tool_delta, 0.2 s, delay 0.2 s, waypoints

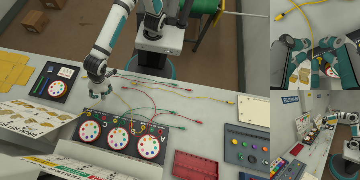R -226 695 280, -18 98 -8, -18 -11 -98, 36, tips 0 -26 146, 24 -8 146, 15 21 147, -15 21 147, -25 -8 147. Base. Camera 819, -5 92 39, 100 6 0

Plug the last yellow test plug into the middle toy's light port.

R522479489509494478501t500499500i500501500m501501500r500500500l500500500 B500500500
